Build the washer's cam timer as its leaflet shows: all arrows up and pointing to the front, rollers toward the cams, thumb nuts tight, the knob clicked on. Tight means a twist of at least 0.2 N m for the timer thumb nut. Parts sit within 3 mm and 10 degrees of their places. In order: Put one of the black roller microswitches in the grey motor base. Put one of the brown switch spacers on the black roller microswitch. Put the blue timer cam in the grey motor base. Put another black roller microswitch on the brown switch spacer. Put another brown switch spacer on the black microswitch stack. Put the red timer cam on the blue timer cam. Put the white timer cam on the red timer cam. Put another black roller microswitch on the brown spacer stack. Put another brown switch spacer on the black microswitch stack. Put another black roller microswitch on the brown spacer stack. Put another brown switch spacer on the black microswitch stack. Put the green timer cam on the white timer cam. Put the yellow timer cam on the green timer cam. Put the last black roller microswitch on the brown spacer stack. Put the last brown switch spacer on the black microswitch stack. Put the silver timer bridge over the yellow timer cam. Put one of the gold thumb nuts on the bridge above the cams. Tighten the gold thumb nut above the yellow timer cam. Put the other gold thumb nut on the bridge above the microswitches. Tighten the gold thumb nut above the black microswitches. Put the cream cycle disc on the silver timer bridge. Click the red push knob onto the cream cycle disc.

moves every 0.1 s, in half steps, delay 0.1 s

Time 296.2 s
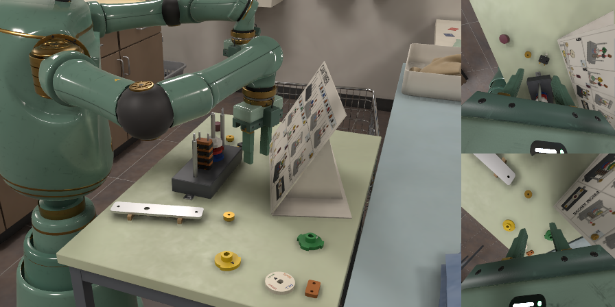C526 R516621491499600500567500574046e465572440 L508617606499600500574500432057e454571653

R579526444499516499500
R579532450499512499500
R574544456499508499500
R568556465
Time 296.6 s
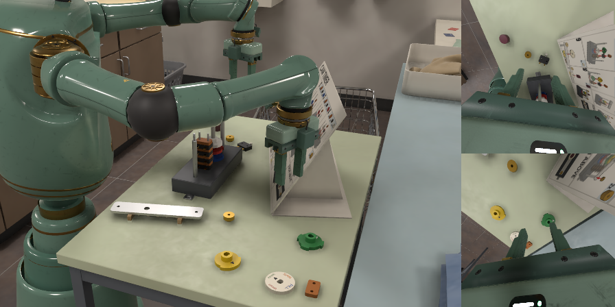C526 R532627479499600500575501567046e468574443 L508617606499600500574500432057e454571653

R553570484
R537578502
R524578508
R515570508
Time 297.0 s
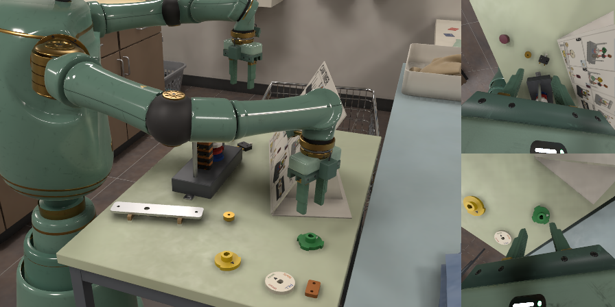C526 R542643476499600500575501566046e474580451 L508617606499600500574500432057e454571653

R507556505500500497500
R500542503
R498526504
R500516503
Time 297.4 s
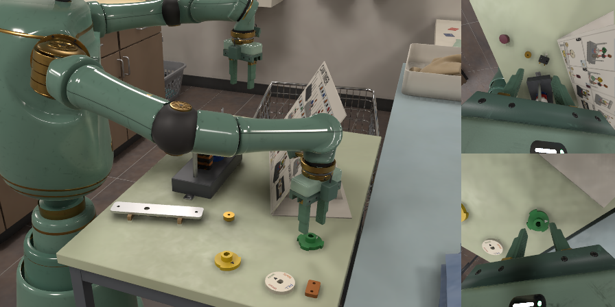C526 R544654476500600500575500566046e476586454 L508617606499600500574500432057e454571653

hold
hold
hold
R499500501
R499506501
